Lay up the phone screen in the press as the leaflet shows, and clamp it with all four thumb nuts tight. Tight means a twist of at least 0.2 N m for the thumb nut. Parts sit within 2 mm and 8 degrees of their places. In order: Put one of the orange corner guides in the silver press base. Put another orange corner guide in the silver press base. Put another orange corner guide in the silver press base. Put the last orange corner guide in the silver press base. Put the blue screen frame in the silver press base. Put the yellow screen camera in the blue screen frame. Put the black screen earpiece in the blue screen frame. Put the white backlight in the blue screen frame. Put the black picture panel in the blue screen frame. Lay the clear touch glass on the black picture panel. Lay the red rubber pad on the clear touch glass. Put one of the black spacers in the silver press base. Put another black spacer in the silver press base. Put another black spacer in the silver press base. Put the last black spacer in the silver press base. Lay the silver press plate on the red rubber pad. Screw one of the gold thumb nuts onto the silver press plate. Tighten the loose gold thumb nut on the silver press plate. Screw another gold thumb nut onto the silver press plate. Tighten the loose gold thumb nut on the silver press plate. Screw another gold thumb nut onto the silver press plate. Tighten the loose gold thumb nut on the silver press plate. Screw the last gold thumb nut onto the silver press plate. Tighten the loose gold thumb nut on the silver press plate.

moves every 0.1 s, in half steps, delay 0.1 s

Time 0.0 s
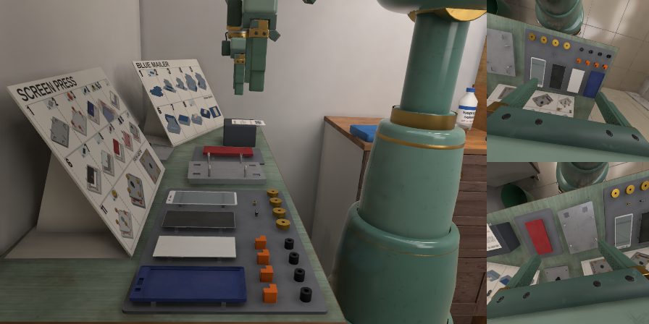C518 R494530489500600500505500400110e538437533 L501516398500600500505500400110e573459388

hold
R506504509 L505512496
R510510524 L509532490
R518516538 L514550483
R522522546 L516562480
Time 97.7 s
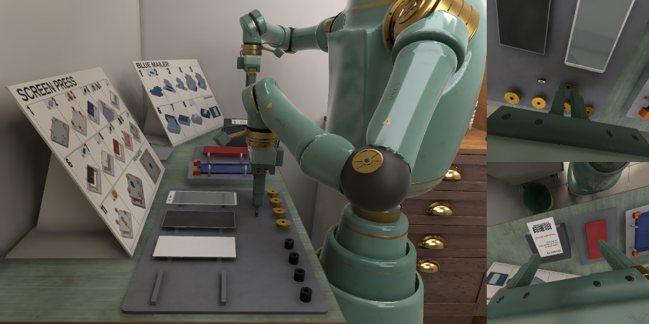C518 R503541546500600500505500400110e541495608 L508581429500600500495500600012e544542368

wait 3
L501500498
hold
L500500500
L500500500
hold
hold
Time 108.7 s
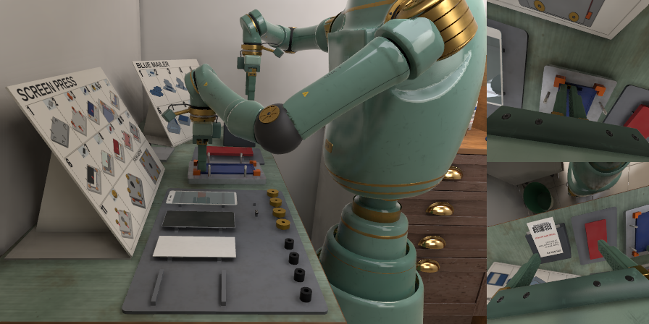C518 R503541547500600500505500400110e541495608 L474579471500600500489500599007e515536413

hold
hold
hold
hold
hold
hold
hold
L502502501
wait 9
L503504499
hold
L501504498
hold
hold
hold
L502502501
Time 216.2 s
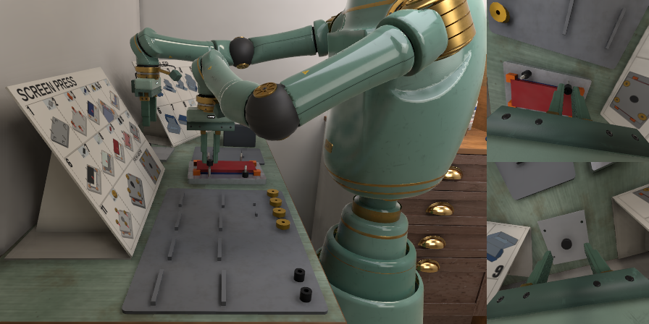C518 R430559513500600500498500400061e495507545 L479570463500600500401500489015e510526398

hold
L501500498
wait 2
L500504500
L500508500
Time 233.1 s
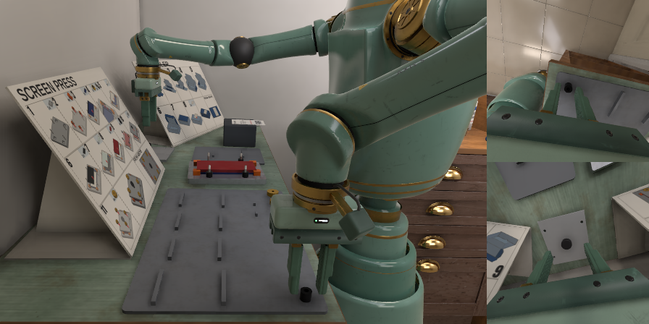C518 R430559513500600500498500400061e495507545 L522579355500600500400500494028e578483336

L502504501
hold
hold
L500498500500500500497
hold
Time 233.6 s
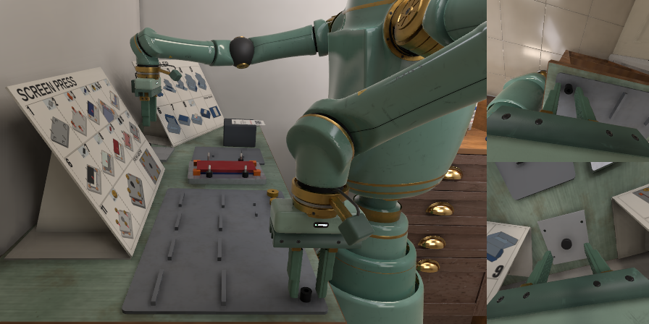C518 R430559513500600500498500400061e495507545 L522581355500600500400500495028e578484336

L500500500500500500497
L502500501500500500497
L503500499500500500497
L501498498500500500497
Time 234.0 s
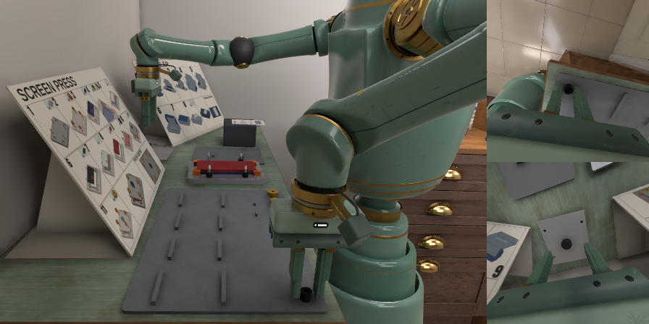C518 R430559513500600500498500400061e495507545 L522581355500600500400500495020e578484336

L500498500500500500497
L500498500500500500497
L502500501500500500497
hold
L502500501500500500497
hold
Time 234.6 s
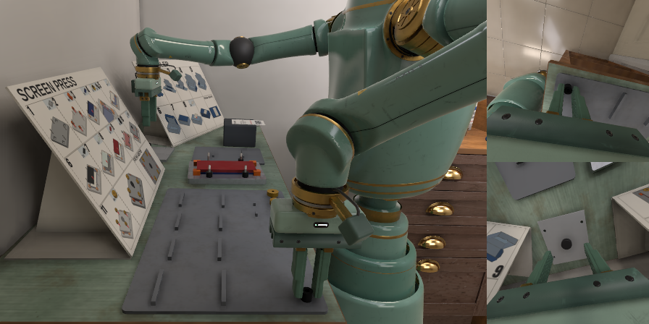C518 R430559513500600500498500400061e495507545 L522580355500600500400500495016e578484336

hold
L502488501
L499472504
L494452520
L488438543
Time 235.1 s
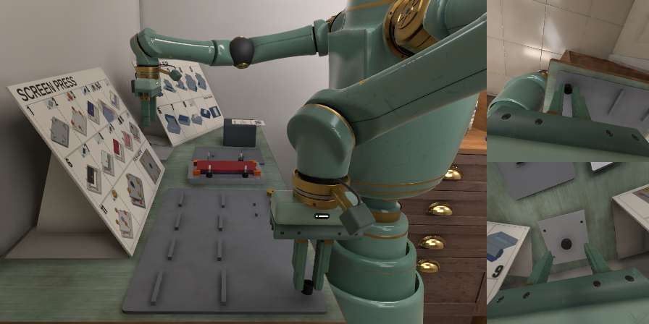C518 R430559513500600500498500400061e495507545 L522576356500600500400500494015e579482337

L478440565
L467454581
L465476592
L468494594
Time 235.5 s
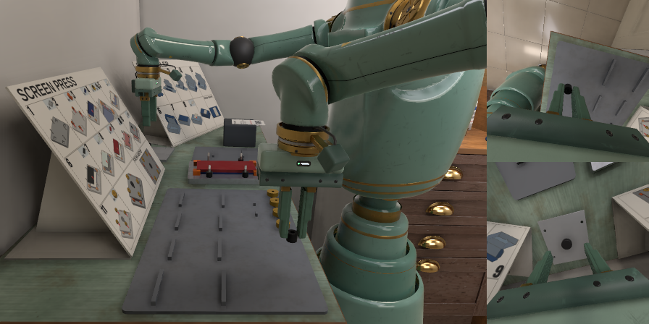C518 R430559513500600500498500400061e495507545 L516565371500600500400500495015e577485336

L468500594500498500500
L468498594
L469498592e422580534
L473500593500498500500
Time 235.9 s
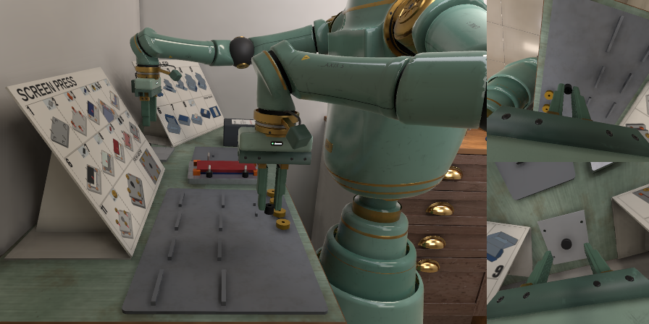C518 R430559513500600500498500400061e495507545 L509565391500600500400500494015e564508340

L472502595
L468504597
L467502596
L468500597502498501500
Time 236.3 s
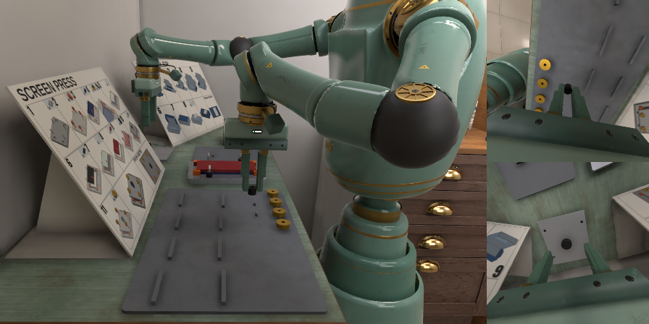C518 R430559513500600500498500400061e495507545 L503565412500600500400500493015e545520351

L468498597
L466496597e423516578
L464496596e430514583
L466498597500498500500e436508587
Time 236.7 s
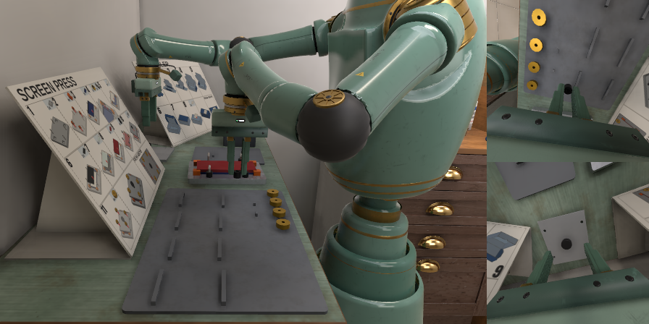C518 R430559513500600500498500400061e495507545 L495565433500600500400500492015e527524366

L467496596e445504586
L468496594e455502585
L468496594502498501500e461500587
L468496594e468498590
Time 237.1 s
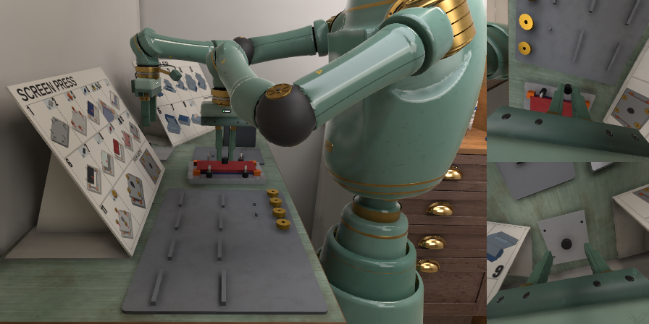C518 R430559513500600500498500400061e495507545 L488565454501600499400500491015e514525386

L470500595e473500593
L470502595e482502594
L470502595503498502500e490500597
L470502588e497496594
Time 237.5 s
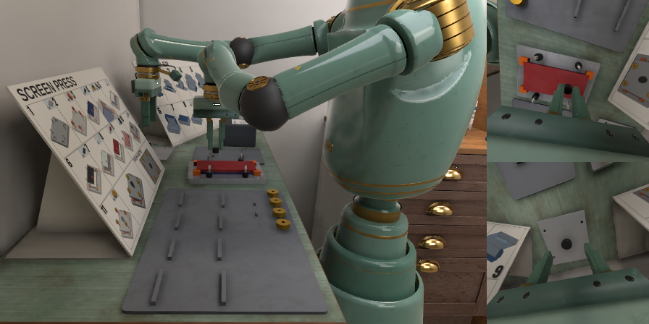C518 R430559513500600500498500400061e495507545 L481565475501600499401501490015e508524407

L476508568e503500574
L483512546e504504551
L490516522e505508528
L494516508e507510512
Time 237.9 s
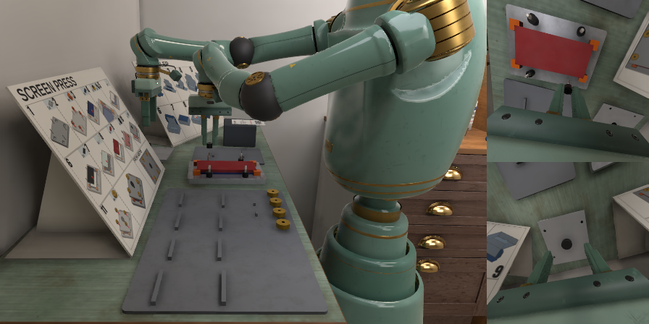C518 R430559513500600500498500400061e495507545 L476567489500600500401500489015e508524424

L499512502e505510503
L500508500
hold
hold
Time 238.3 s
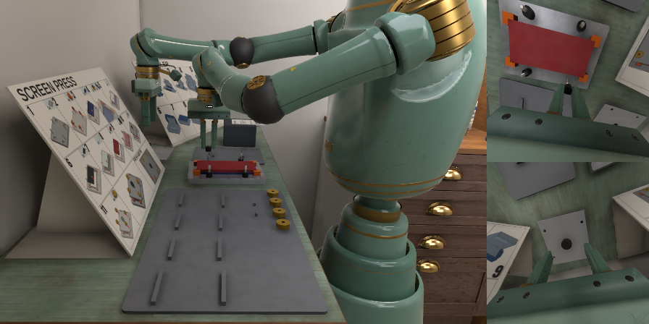C518 R430559513500600500498500400061e495507545 L476569489500600500401500489015e509525426

L501500498
hold
hold
L503500499
hold
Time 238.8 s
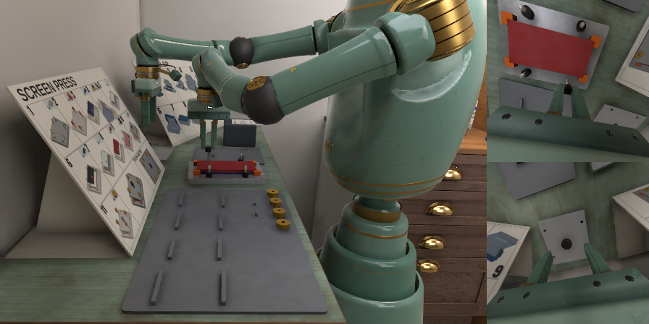C518 R430559513500600500498500400061e495507545 L476569489500600501401500489015e509525425

L504502498
L504504498
L503506499
L503506499
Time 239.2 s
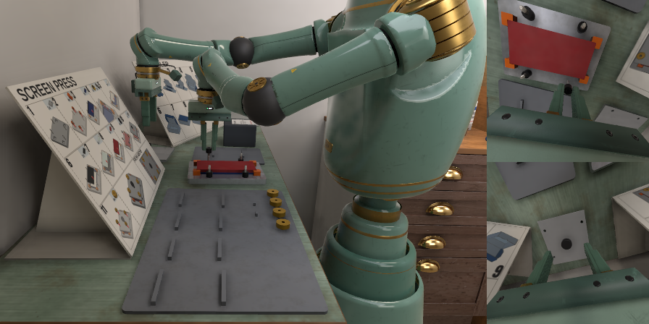C518 R430559513500600500498500400061e495507545 L476570489500600501401500489015e509526425

L502504501
L500504500
hold
hold
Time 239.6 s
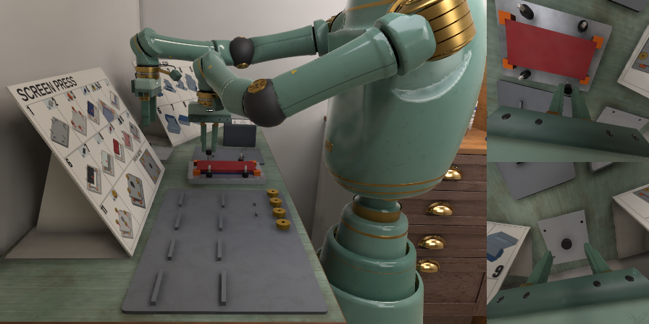C518 R430559513500600500498500400061e495507545 L476571489500600501401500489015e509527425

hold
L503502499
L502504501
L500510500
L500514500
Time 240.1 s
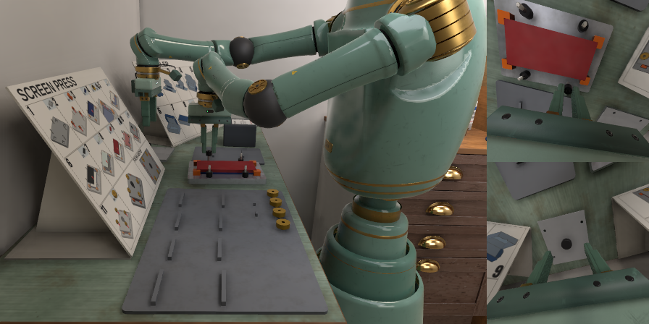C518 R430559513500600500498500400061e495507545 L476572489500600500401500489015e510527425

L500516500
L503516499
L503512499
L500508500
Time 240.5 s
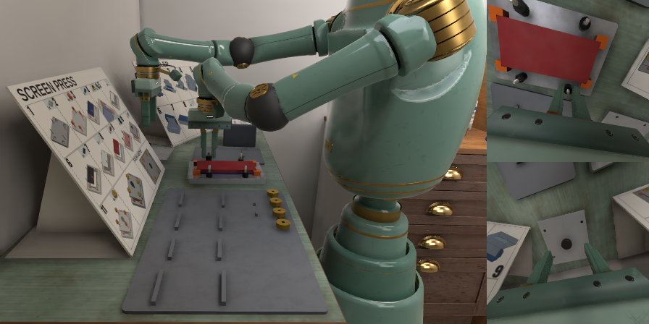C518 R430559513500600500498500400061e495507545 L476576489500600500401500489015e511529425

hold
hold
hold
L501498498498498499506
hold
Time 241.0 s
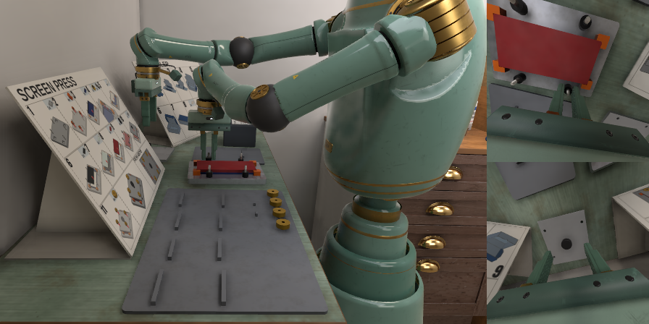C518 R430559513500600500498500400061e495507545 L476577489500600500401500489015e511529426

L502500501500500500500
hold
hold
hold
R500502500500500500503 L501488498
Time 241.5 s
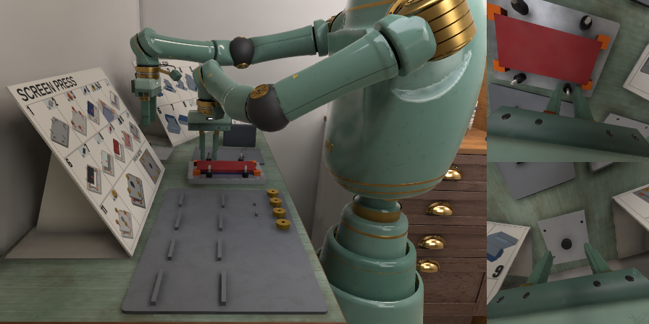C518 R430559513500600500498500400061e495507545 L476577489500600500401500489021e511529426

R499508502500500500497 L501478498
R499510502500500500497 L501466498
R496512502500500500497 L503460492500500500511
R495512504500500500497 L515466471
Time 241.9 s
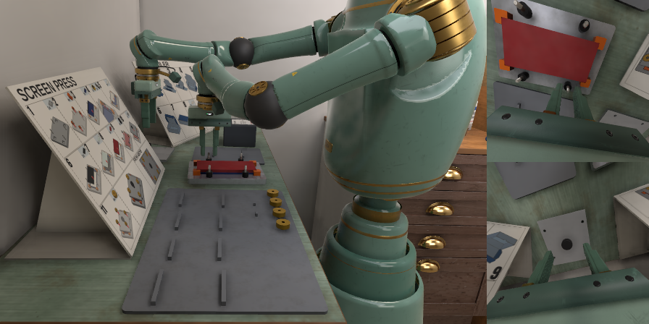C518 R430561513500600500498500400061e495507545 L476573489500600500401500489021e510527425

R495512504500500500497 L527478446500500500515
R494510501500500500497 L538486426
R494510501 L545492415498502499500e508508406
R496510502500500500497 L549498410e516508405
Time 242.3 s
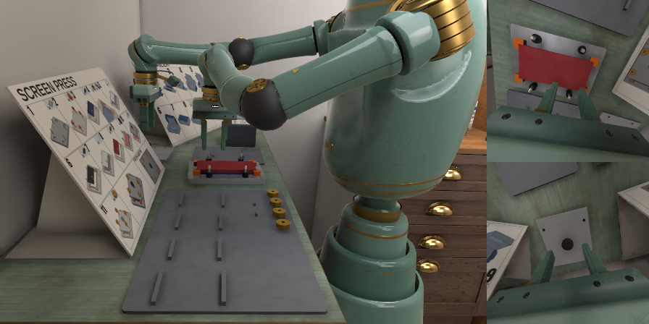C518 R428564514501600500498500400053e495507542 L481567478499600501401499489039e508526412

R496512502 L548500412499502497500e522504406
R496512502501500503497 L547500413e527502410
R496510502 L548502414498502499500e532500413
R496510502500500500497 L547502416498502499500e537498416
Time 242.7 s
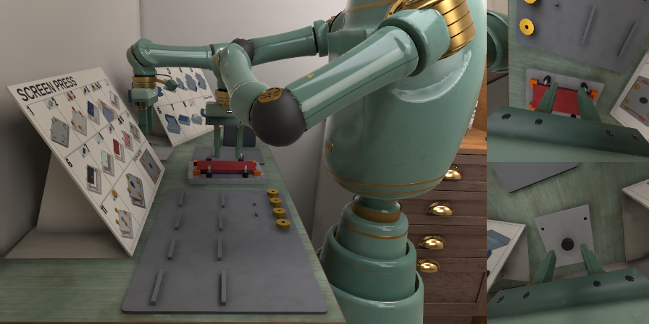C518 R427567514500600500498500400047e495508540 L491567459499600501400499490039e513528392

R499510502 L548502414499502497500e546496418
R500510500 L547502413499502497500e552496419
R501510503 L545502415498502499500e558494421
R501508503 L544502416498502499500e565492425
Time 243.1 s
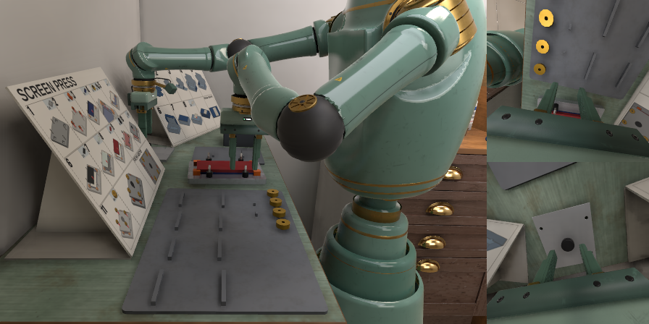C518 R427569514500600500498500400044e495508538 L501567441499600501400499492039e523527373

R499506502 L546504418498502499500
R499508502500500500503 L549506417498502499500
R499506502 L549506417498502499500
R500506500500500500497 L544510421
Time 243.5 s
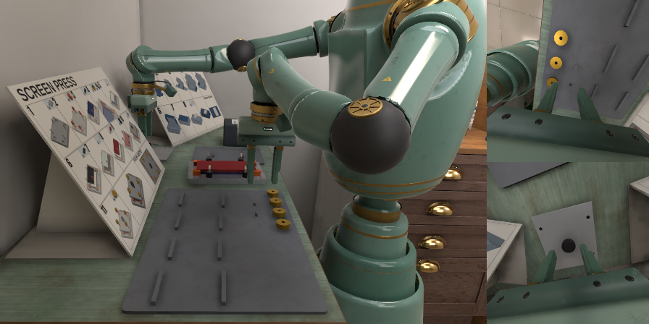C518 R426571515500600500498500400047e495508537 L511568423499600500400499493039e538525357

R500506500 L537514431499502497500
R500506500 L526522447
R499506502 L515530464500502500500
R499508502 L509532480
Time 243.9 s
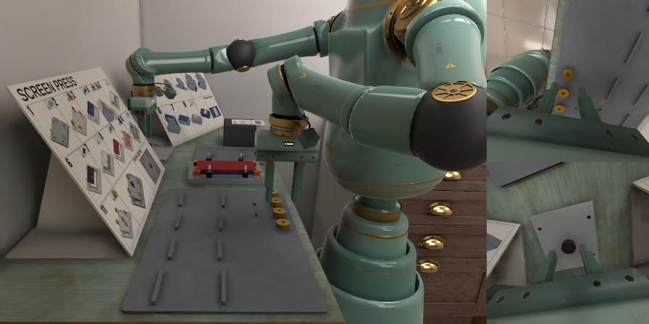C518 R426573515501600500498500400044e495509535 L518571408500600500400500495039e555518346

R500508500 L504528491
R501506498500500500503 L502520497e509514504
L503512499
R502500501500500500497
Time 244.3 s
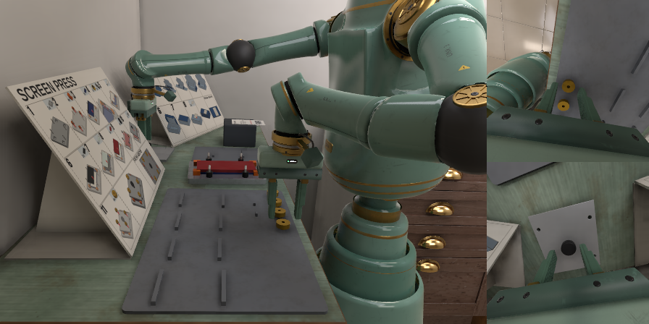C518 R426574515501600500498500400047e495509534 L519577405500600500400500495039e559519345

hold
hold
hold
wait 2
R500498500499500502503
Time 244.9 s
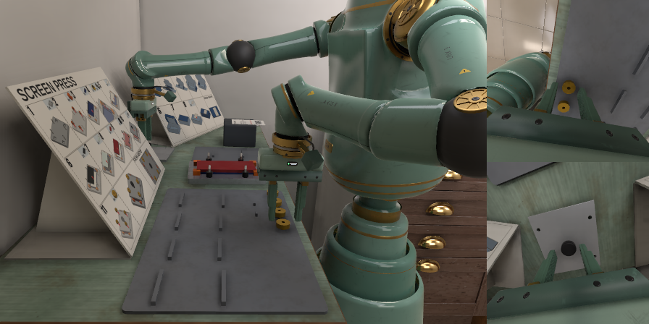C518 R426575515501600500498500400044e495509534 L520578405500600500400500495039e560520345

R500500500499500502497 L500500500500500500503
R502504501500500500497 L500502500
R503506499 L500504500500498500497
R503510499500500500497 L500506500
